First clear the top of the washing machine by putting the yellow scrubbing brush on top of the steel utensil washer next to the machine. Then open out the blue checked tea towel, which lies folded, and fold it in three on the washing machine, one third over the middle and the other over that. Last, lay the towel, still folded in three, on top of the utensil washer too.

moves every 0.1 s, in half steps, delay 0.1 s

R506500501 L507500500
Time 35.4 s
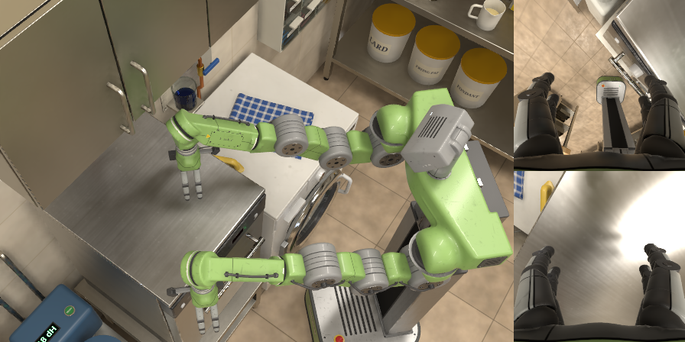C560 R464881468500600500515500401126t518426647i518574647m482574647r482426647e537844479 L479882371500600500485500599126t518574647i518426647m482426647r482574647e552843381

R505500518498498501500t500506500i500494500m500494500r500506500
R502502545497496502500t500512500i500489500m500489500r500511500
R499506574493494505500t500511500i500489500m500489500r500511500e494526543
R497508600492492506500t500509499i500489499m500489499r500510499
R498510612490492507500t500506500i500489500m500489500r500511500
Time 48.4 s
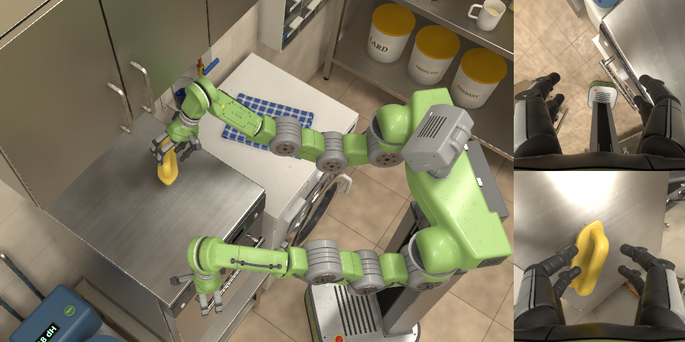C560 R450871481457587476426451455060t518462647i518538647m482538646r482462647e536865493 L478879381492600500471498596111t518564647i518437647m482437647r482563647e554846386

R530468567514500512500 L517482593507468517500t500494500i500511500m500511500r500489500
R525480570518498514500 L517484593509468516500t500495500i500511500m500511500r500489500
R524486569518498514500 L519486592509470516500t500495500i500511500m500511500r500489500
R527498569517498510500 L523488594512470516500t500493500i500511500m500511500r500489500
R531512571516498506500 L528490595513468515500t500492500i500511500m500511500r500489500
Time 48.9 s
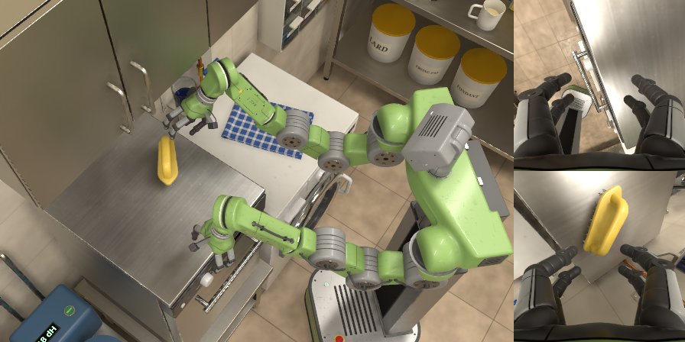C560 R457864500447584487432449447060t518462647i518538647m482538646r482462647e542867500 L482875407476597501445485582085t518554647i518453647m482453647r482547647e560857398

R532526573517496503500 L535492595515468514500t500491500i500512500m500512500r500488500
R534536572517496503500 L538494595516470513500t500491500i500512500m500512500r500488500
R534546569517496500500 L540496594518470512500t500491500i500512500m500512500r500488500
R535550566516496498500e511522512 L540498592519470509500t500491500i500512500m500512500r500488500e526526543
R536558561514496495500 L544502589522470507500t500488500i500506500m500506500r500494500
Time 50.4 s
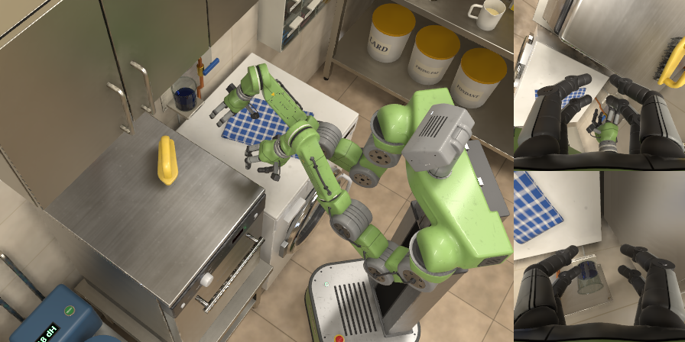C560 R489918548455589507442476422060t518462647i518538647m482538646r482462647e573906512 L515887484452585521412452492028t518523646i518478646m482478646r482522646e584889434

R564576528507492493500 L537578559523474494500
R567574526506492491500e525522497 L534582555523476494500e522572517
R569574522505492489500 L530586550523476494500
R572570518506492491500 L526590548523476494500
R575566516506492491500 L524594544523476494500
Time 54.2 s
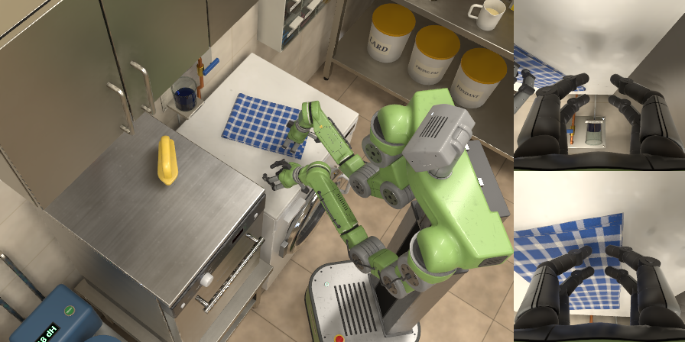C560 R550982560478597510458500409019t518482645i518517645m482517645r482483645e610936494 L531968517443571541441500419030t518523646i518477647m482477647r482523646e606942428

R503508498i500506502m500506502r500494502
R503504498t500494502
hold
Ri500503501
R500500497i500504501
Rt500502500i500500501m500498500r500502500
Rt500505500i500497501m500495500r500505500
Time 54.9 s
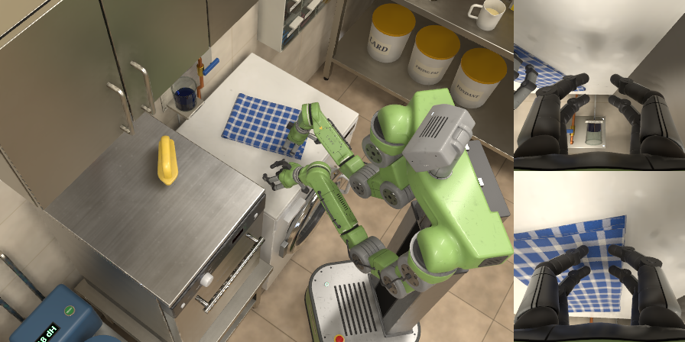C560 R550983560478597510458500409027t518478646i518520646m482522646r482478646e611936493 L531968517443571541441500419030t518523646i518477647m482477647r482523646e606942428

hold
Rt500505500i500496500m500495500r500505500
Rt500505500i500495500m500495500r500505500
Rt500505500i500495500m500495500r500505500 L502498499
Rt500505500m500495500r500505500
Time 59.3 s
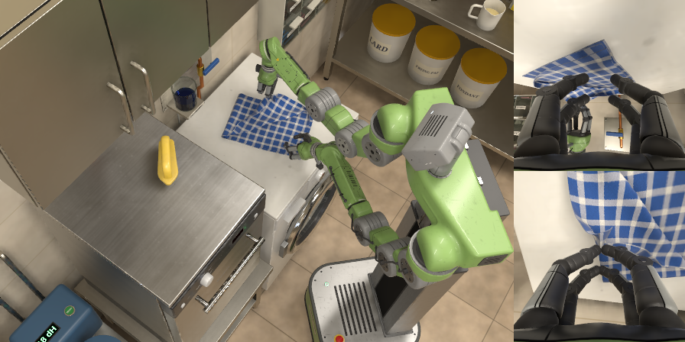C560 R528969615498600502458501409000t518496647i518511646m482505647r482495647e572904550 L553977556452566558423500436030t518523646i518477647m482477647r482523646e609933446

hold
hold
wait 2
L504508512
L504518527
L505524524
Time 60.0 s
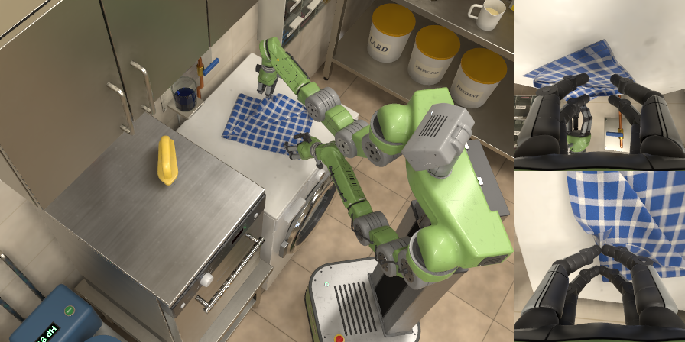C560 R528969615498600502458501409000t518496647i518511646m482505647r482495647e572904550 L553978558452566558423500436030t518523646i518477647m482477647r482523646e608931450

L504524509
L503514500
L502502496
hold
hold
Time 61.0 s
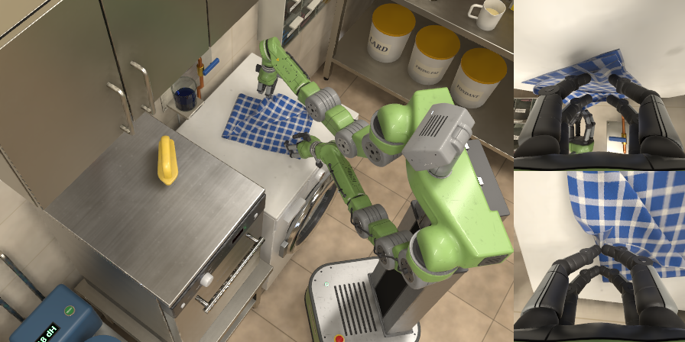C560 R528969615498600502458501409000t518496647i518511646m482505647r482495647e572904550 L553982561452566558423500436023t518519647i518480647m482482647r482519647e608929451

Li500506500m500506500r500494500
Lt500493499i500507499m500506499r500494499
Lt500493499i500507499m500506499r500494499
Lt500493499i500507499m500506500r500495500
Lt500494500i500506500r500495500
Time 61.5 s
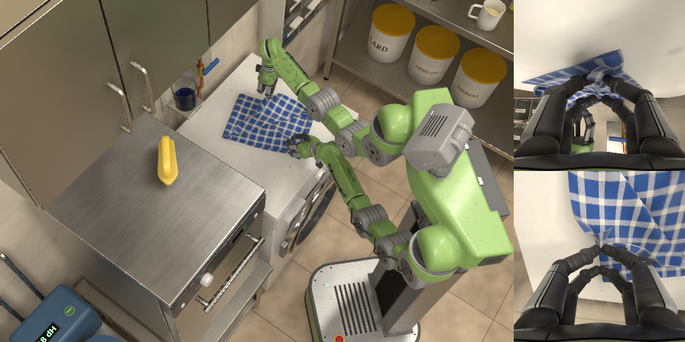C560 R528969615498600502458501409000t518496647i518511646m482505647r482495647e572904550 L553982561452566558423500436005t518509647i518488647m482491646r482510646e608929451

Lt500495500i500506500m500505500r500496500
Lt501495500i500506500m500505500r500495500
Lt501493499i500507499m500506500r500495500
Lt500497499i500503499r500494500
Lt500495498i500506497m500505498r500496498
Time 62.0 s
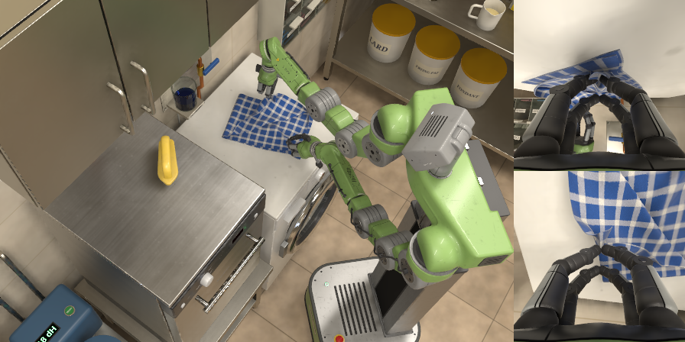C560 R528969615498600502458501409000t518496647i518511646m482505647r482495647e572904550 L553982560452566558423500436001t518507648i518490648m482494649r482507649e608929451

Lt500486493i500519491m500517491r500483491
Lt501478488i500530483m500528482r500472483
Lt501473484i500537477m500534476r500466477
Lm500534477
hold
Lr500467478
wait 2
R492490496500504500500 L500490486503500500500
R482484496500506500500 L495476472505500504500
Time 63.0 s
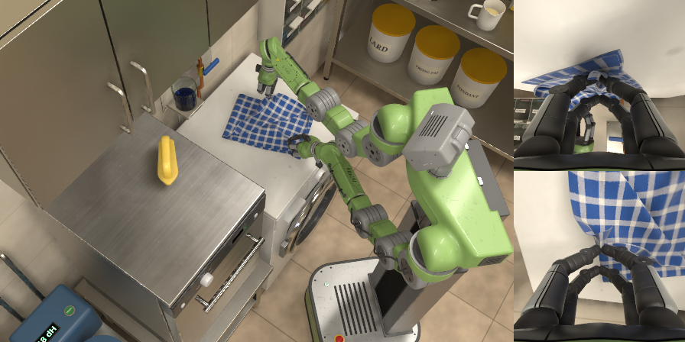C560 R527969615498600502458501409000t518496647i518511646m482505647r482495647e572903550 L553982560452566558423500436000t518506648i518490648m482496647r482506647e608931450

R473476492500506500500 L490462458506500505500
R469474490501508502500 L488456452507500507500
R473474492501508502500 L490462458506500505500
R482482496501506502500 L494472470505500504500
R492490499 L500484486
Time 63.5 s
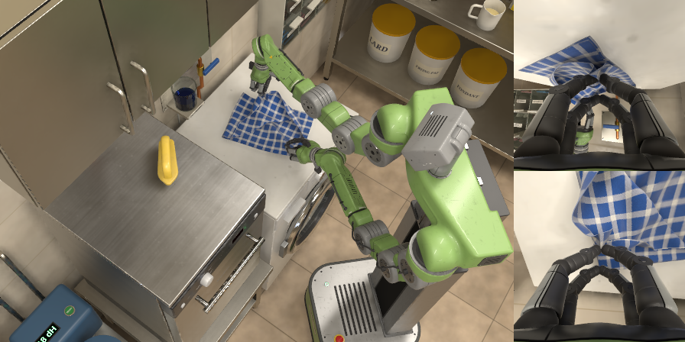C560 R520964614498600502452501412000t518496647i518511646m482505647r482495647e568899551 L550973551450561561423500437000t518506648i518490648m482496647r482506647e610938440

L502494496
hold
hold
hold
hold
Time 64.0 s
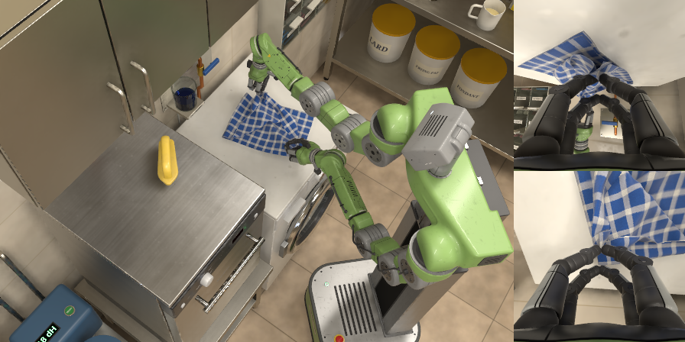C560 R519963615498600502451501413000t518496647i518511646m482505647r482495647e567898551 L550972549449560562423500437000t518506648i518490648m482496647r482506647e610939438

R504496495
R505496494
hold
hold
hold
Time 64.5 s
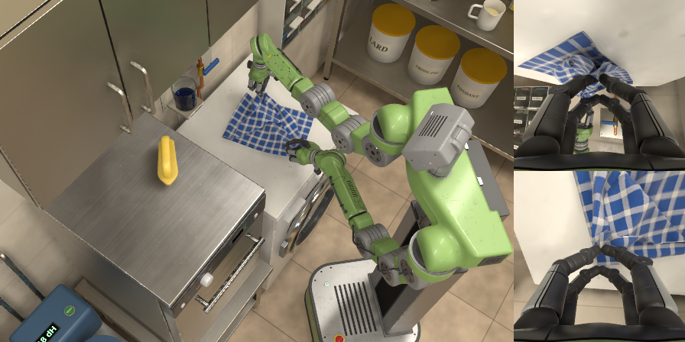C560 R519963614498600502451501413000t518496647i518511646m482505647r482495647e567899551 L550971549449560562423500437000t518506648i518490648m482496647r482506647e610939438

R502498496
R494490492 L496496483501500502500
R481474484500502500500 L483492463
R468456471 L472484439504498502500
R454438459501504502500 L461474420505498504500
R448426451502504503500 L457464415503498505500
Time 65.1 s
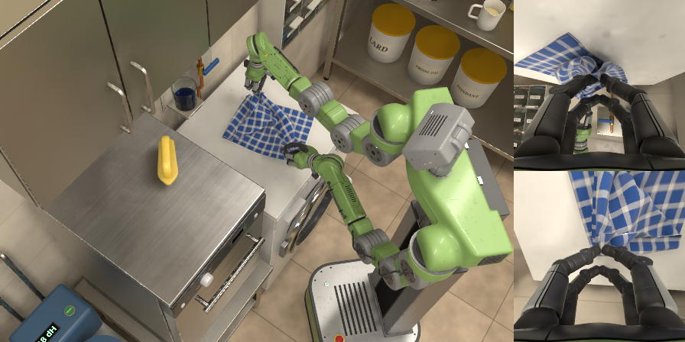C560 R513957610498600502450501414000t518496647i518511646m482505647r482495647e563895548 L545969540448558563423500436000t518506648i518490648m482496647r482506647e610944429

R451420449505504507500 L459454421502496503500
R458416451506504508500 L465440434501494502500
R462414453507504510500 L471424445
R468414454508502511500 L478412455499496498500
R473414458509500513500 L483402463496496498500
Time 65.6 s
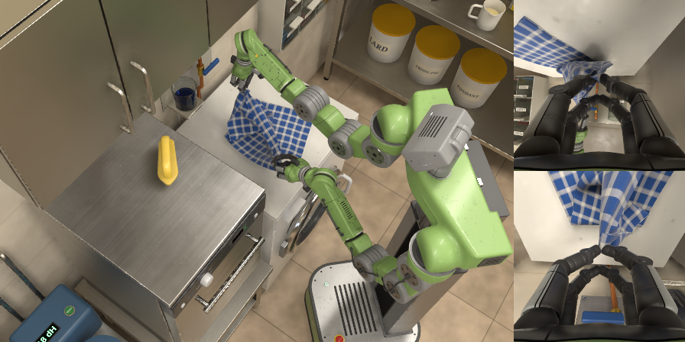C560 R500935598491599508446502416000t518496647i518511646m482505647r482495647e560890539 L535953521445556562425500434000t518506648i518490648m482496647r482506647e608944422

R476414459510500515500 L487398468495498496500
R476414459509500516500 L488396469495498496500
R478416459508500514500 L488398469495498496500
R477414460509498516500 L491396470
R477416460512498516500 L492396471498498497500
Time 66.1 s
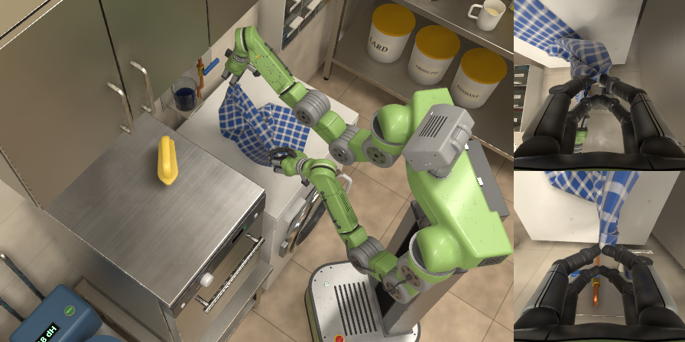C560 R492912587477596517446503416000t518496647i518511646m482505647r482495647e560887532 L531926513446560559426500433000t518506648i518490648m482496647r482506647e601934427

R477414457510498517500 L493394473
R481412459510498517500 L495396472499498498500
R479410461511498519500 L498396472497496500500
R479410461512498521500 L499394474
R481410459511496522500 L499394474500496500500
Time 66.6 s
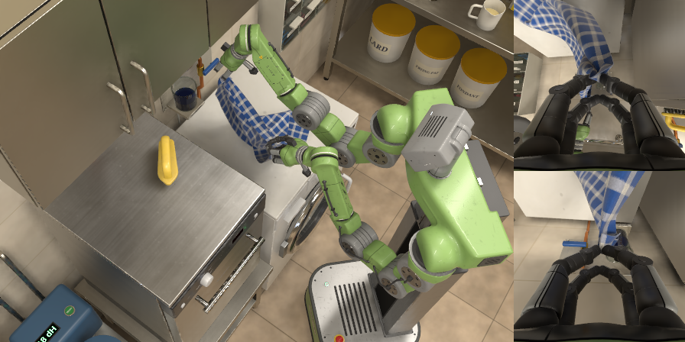C560 R485890578463589526447502415000t518496647i518511646m482505647r482495647e559883527 L529901506446562557427500431000t518506648i518490648m482496647r482506647e594921433

R480410458509496520500 L499394474500496500500
R479412456512496521500 L502394474500496500500
R478412455512496521500e497468475 L500396473501496502500e470430524
R476410453512496524500 L499396471502496503500e468436520
R474410450512494524500 L498398470503496505500
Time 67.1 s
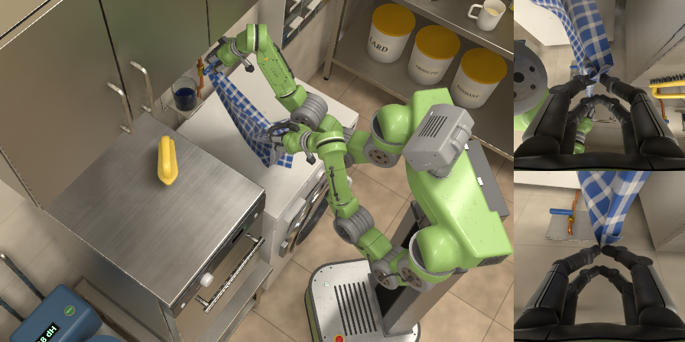C560 R477864566444576534450501413000t518496647i518511646m482505647r482495647e556875520 L528869499444561555430500429000t518506648i518490648m482496647r482506647e585898439

R472414446513494525500 L499400467506494505500
R471416445513494525500 L497402465509494509500
R467418440511492526500 L495406462510494510500
R464426435510492525500 L493416459509494509500
R460434430511492522500 L490424458507492510500
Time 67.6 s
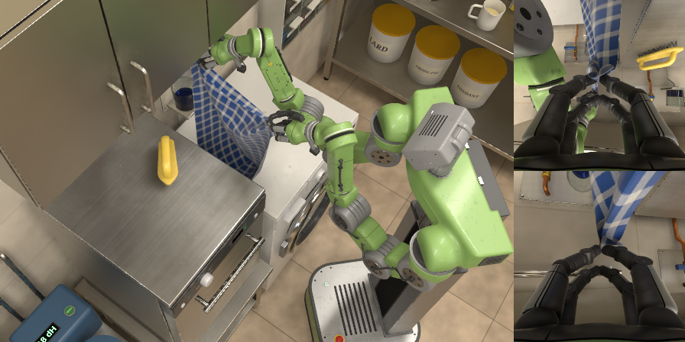C560 R468841551426557537455500411000t518496647i518511646m482505647r482495647e551871513 L525843490437554556434500425000t518506648i518490648m482496647r482506647e581881438

R456444424509490520500 L488436455508492511500
R451454420507488517500 L484448450510490510500
R452468426506490513500 L485462454507492507500
R464480442505492511500 L486476463505494507500
R481490462503494508500 L493486476503494505500
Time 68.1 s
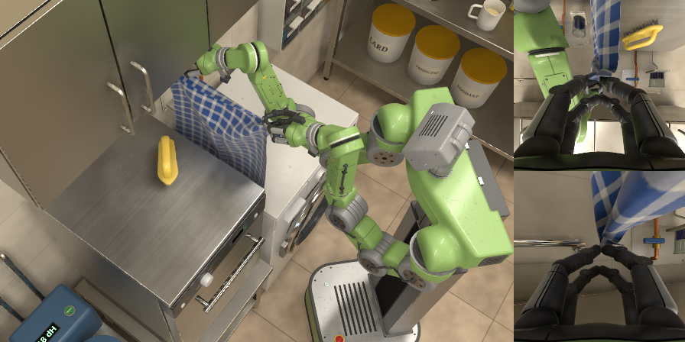C560 R454829531416543534463500407000t518496647i518511646m482505647r482495647e545868502 L520829478429545554439500421000t518506648i518490648m482496647r482506647e577876434

R496494483
L504498499
hold
hold
hold
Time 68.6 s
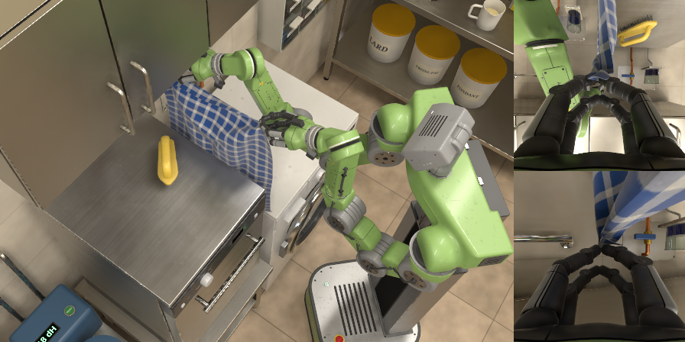C560 R452828529414541532465500406000t518496647i518511646m482505647r482495647e544869502 L520828477427543553441500419000t518506648i518490648m482496647r482506647e577876434

hold
R502500496 L505500494
hold
L505498497
hold
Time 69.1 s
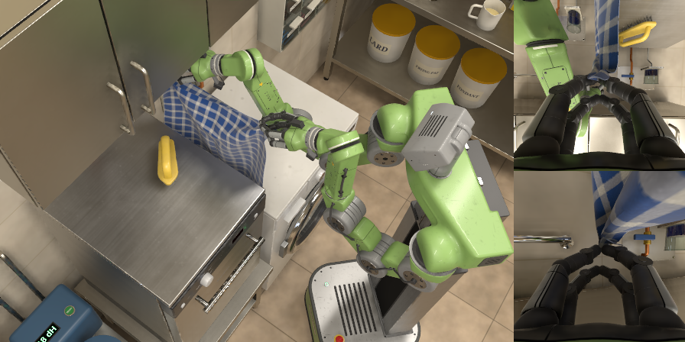C560 R452828528414541532465500406000t518496647i518511646m482505647r482495647e544869502 L520828476427543553441500419000t518506648i518490648m482496647r482506647e577876434

R503498498
hold
hold
hold
hold
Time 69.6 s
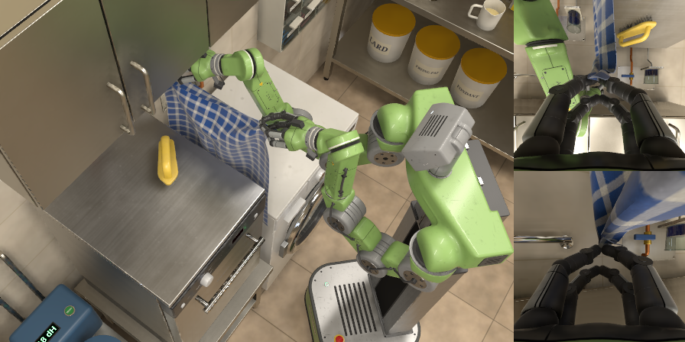C560 R452828528414541532465500406000t518496647i518511646m482505647r482495647e544869502 L519828476427543553441500419000t518506648i518490648m482496647r482506647e577876434

hold
hold
hold
hold
hold
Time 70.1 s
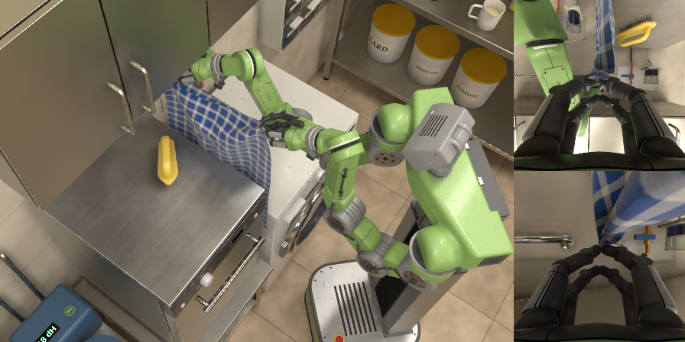C560 R452828528414541532465500406000t518496647i518511646m482505647r482495647e544869502 L519828476427543553441500419000t518506648i518490648m482496647r482506647e577876434

hold
hold
hold
hold
hold
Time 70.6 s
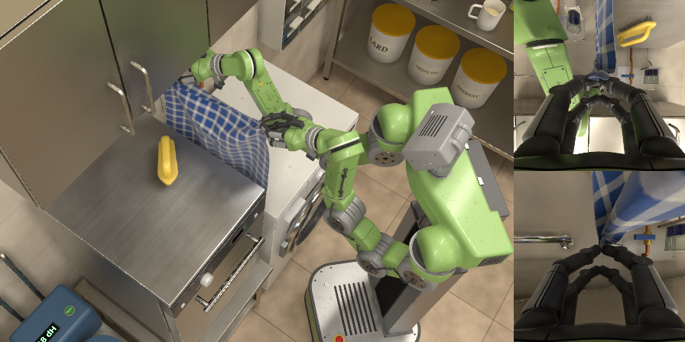C560 R452828528414541532465500406000t518496647i518511646m482505647r482495647e544869502 L519828476427543553441500419000t518506648i518490648m482496647r482506647e577876434

hold
hold
hold
hold
hold
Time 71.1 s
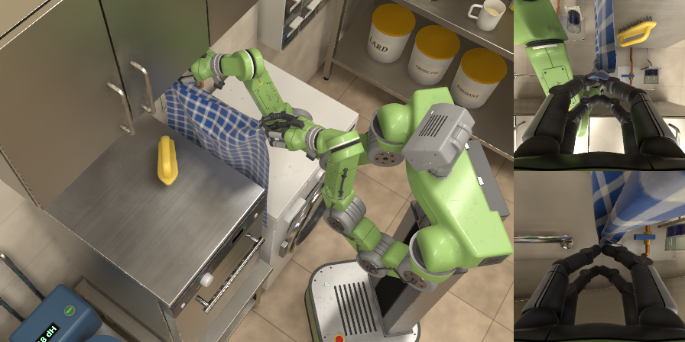C560 R452828528414541532465500406000t518496647i518511646m482505647r482495647e544869502 L519828476427543553441500419000t518506648i518490648m482496647r482506647e577876434

hold
hold
hold
hold
hold
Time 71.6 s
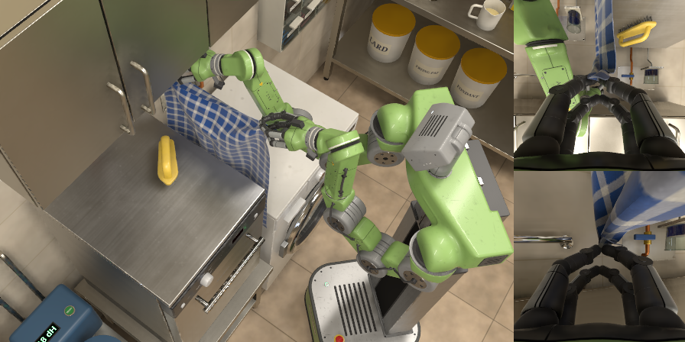C560 R452828528414541532465500406000t518496647i518511646m482505647r482495647e544869502 L519828476427543553441500419000t518506648i518490648m482496647r482506647e577876434

hold
hold
hold
hold
hold
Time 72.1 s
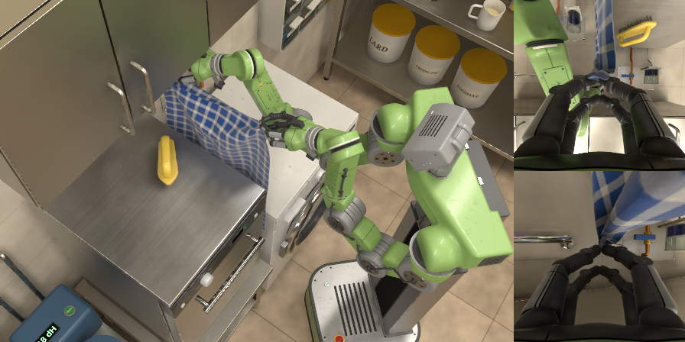C560 R452828528414541532465500406000t518496647i518511646m482505647r482495647e544869502 L519828476427543553441500419000t518506648i518490648m482496647r482506647e577876434

hold
hold
hold
hold
hold
hold
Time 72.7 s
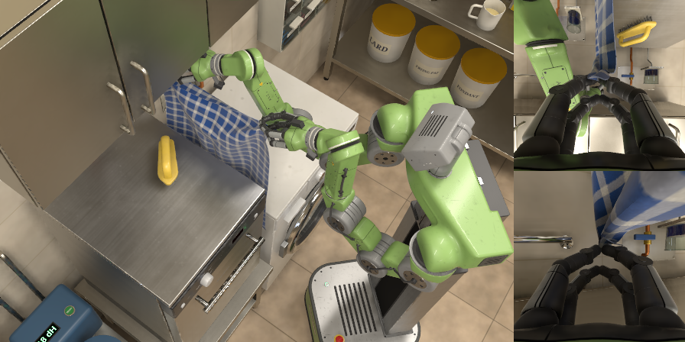C560 R452828528414541532465500406000t518496647i518511646m482505647r482495647e544869502 L519828476427543553441500419000t518506648i518490648m482496647r482506647e577876434

hold
hold
hold
hold
hold
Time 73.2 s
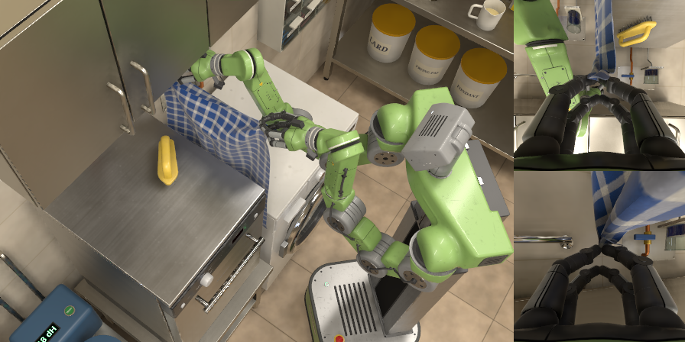C560 R452828528414541532465500406000t518496647i518511646m482505647r482495647e544869502 L519828476427543553441500419000t518506648i518490648m482496647r482506647e577876434

R502520499496500491500 L503524498499502498500
R500548503492500481500 L502552499497502495500
R497570507490502473500 L498576501495502493500
R496584508490502468500 L500590503495502493500
R497586510486502466500 L500598503494502492500
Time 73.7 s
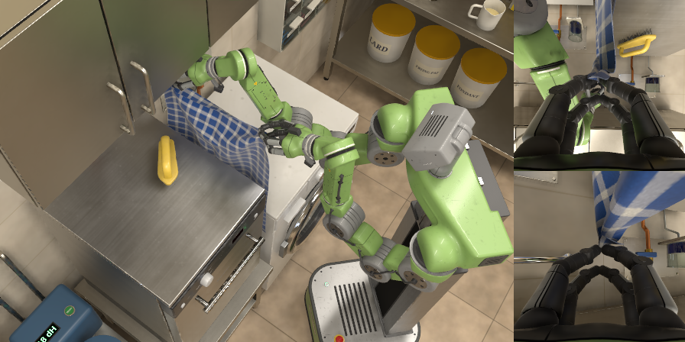C560 R451840530422555530464500407000t518496647i518511646m482505647r482495647e544869502 L519841477430547553440500420000t518506648i518490648m482496647r482506647e577884432

R500586514486502466500 L501596504494502492500
R504586517486502466500 L502596506493502493500
R504590517486502466500 L503598508494502495500e520572486
R507592520487502468500 L507602510497502495500e526574482
R509596520489502471500e497504517 L508604511498502497500e518542487
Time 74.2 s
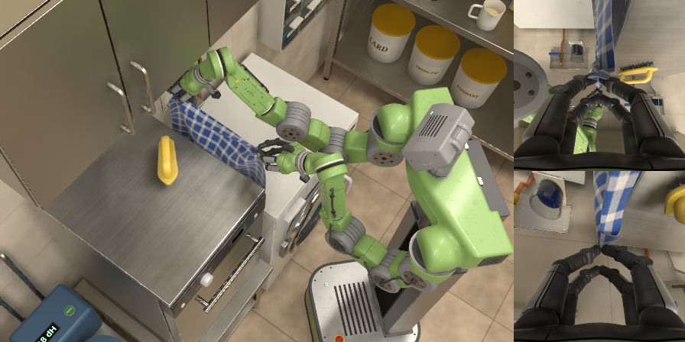C560 R452869535447582521462500408000t518496647i518511646m482505647r482495647e542867507 L519871479434554552438500422000t518506648i518490648m482496647r482506647e583909428

R512596521491502477500 L509606513499504498500
R513594522493502483500 L513606515
R513598522492502486500 L517606517501502502500
R515598521494504487500 L517604520501504502500
R517598524496504488500 L515604518504504502500
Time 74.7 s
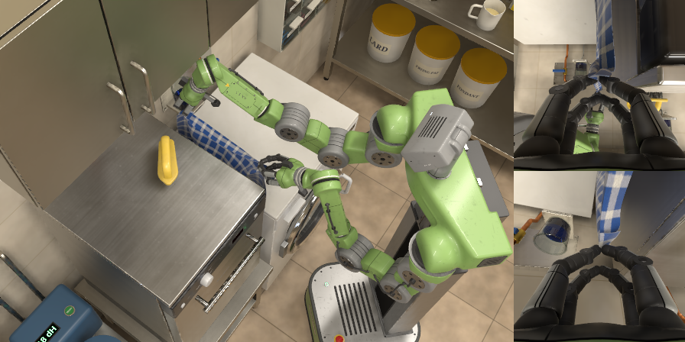C560 R454894540462591516460499408000t518496647i518511646m482505647r482495647e543874511 L521898483435554553436499423000t518506648i518490648m482496647r482506647e592927424

R516598523496502488500 L515606518504504502500
R515598521495502489500 L515604518502504503500
R516598523495504489500 L515604518502504503500
R516596523495502489500 L518604519502504503500
R517596524495502489500e503528515 L518604519502504503500e527522479
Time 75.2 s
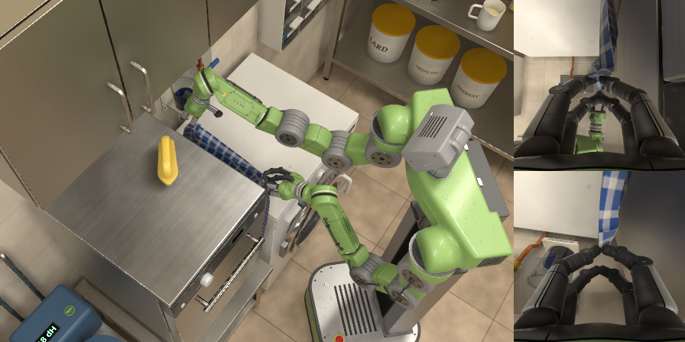C560 R458922547473595513457500410000t518496647i518511646m482505647r482495647e543888515 L525927489436552557433500426000t518506648i518490648m482496647r482506647e605944414

R521596529496504491500e503508508 L520602525505504504500e542530466
R523594533496506491500 L526600530506504505500
R531590540497506492500e505548524 L535594539506506505500e522512482
R536586548498508494500 L542584549506508505500
R544580555498510494500 L549576559507508507500
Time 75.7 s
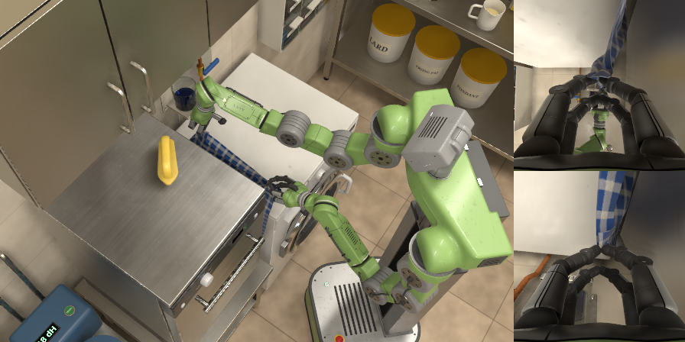C560 R465951558483598509452500412000t518496647i518511646m482505647r482495647e546899521 L533956500437547562430500429000t518506648i518490648m482496647r482506647e618952405

R547570560498510497500 L553566565507508507500
R552562563499512498500 L558556572506508505500
R554550570500512497500 L562548574505510507500
R559540573502512499500 L564536577503512505500
R562528577502512499500 L565528581504512502500
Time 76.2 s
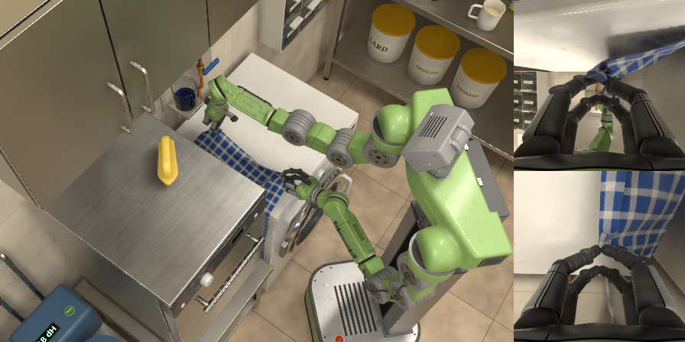C560 R479967577487599510443501418000t518496647i518511646m482505647r482495647e552907529 L548971520440540569424500435000t518506648i518490648m482496647r482506647e620954408

R564520580502512499500 L566518583504512502500
R565512581503514500500 L566510583504512502500
R565510581503514500500 L566508583503512500500m500533478
R564508580504512502500 L566508583501512502500
R565508581507514503500 L567506585501514502500
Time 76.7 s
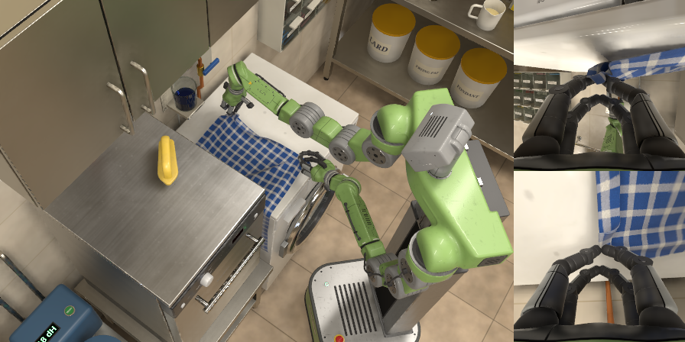C560 R495972600488598513434502425000t518496647i518511646m482505647r482495647e560909539 L565975544447537576418500443000t518506648i518490648m482496647r482506647e620951422

R567510580507514503500 L567506585502514499500
R567512580510516503500 L567506585499514498500
R568512582512516506500 L566506583499514498500
R569514581515516507500 L564506584499514498500
R566514576515516507500 L562506581497514500500
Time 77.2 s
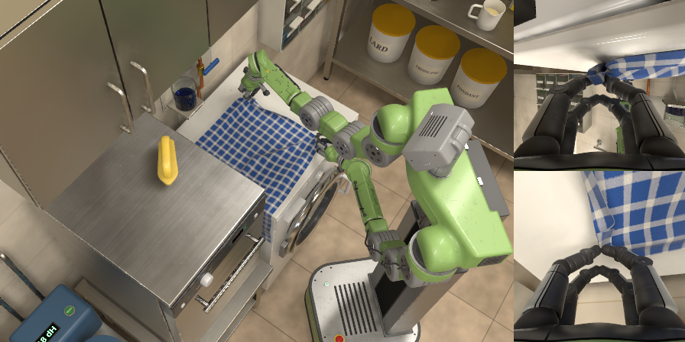C560 R513976623486596523423504436000t518496647i518511646m482505647r482495647e569912547 L583977568457538582411500454000t518506648i518490648m482496647r482506647e621942441

R554512562513514508500 L552502566497512500500
R540508546511512505500e518498514 L540502546499510498500e503446557
R522504521507506503500e509492509 L521500522t500474485e500462534
R508498504e502492503
Re500498503
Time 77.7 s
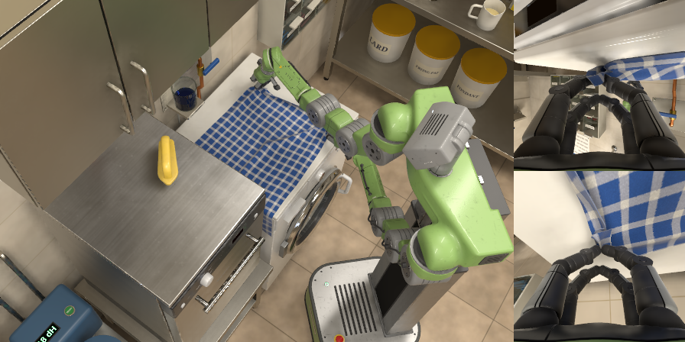C560 R522978635484594531418505443000t518496647i518511646m482505647r482495647e574913550 L592978580463539584409500460000t518506648i518490648m482496647r482506647e622932452

hold
hold
hold
R503496500 L502498499
L502498499
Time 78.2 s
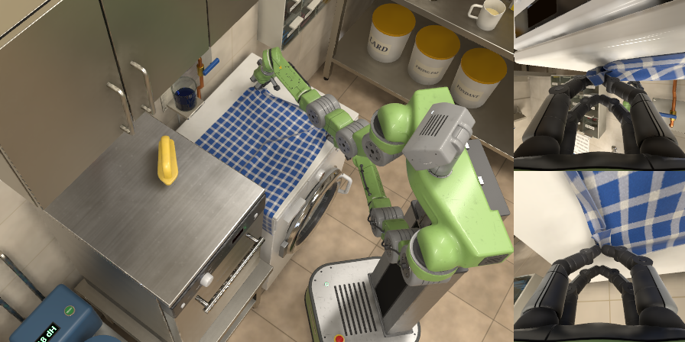C560 R522978635484594532418506443000t518496647i518511646m482505647r482495647e574913550 L591978580463539584408500460000t518506648i518490648m482496647r482506647e622932452

hold
hold
hold
hold
R490478485497494500500 L490480485500498500500
R476458470493486500500 L476464470500494500500
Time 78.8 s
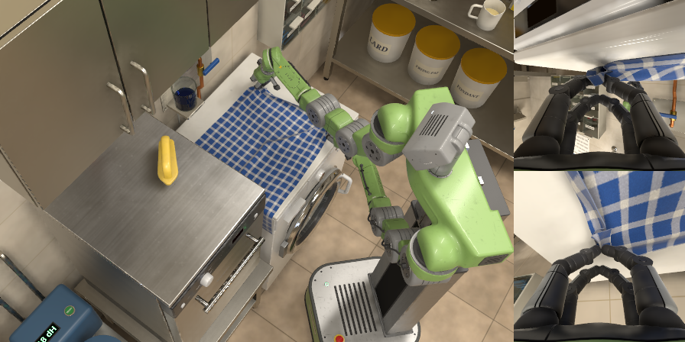C560 R521978634484594531419506442000t518496647i518511646m482505647r482495647e574913550 L591978580463539584409500460000t518506648i518490648m482496647r482506647e622932453

R461446452489482498500 L463456451501488502500
R449444438485482496500 L452452439504484502500
R440450430485488496500 L443458430504484502500
R437464425487492495500 L440466425504484502500
R435474421491494494500 L436476423502486503500
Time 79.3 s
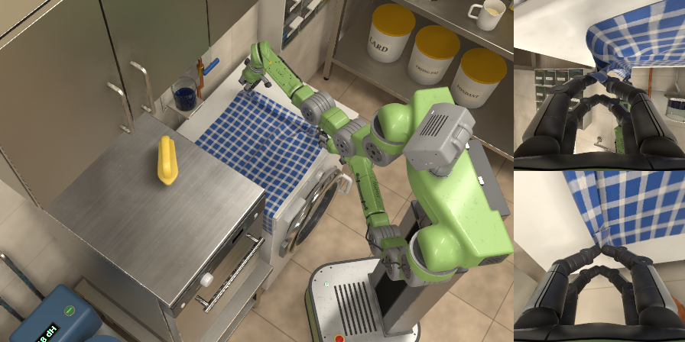C560 R506965617484597517428500431000t518496647i518511646m482505647r482495647e566905547 L577966563452537579415500448000t518506648i518490648m482496647r482506647e620943436

R435480421495496496500 L436482423501488502500
R438488419496494498500 L437488422501488502500
R438492416497488500500 L439494421500488500500
R440498415500486500500 L439500421500486500500
R440506415500486500500 L442504421499486498500
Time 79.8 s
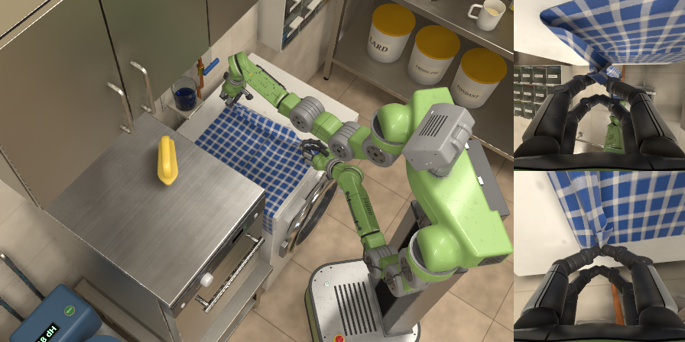C560 R488962595485598513434500425000t518496647i518511646m482505647r482495647e557904537 L559964541444537574421500439000t518506648i518490648m482496647r482506647e618949422

R441512417500486500500 L442508421496486498500
R441518417500486503500 L442514421494486495500
R442526418500486503500 L444522424490484493500
R446536420501486502500 L446526428489484491500
R451546427502488503500 L448536434490486490500
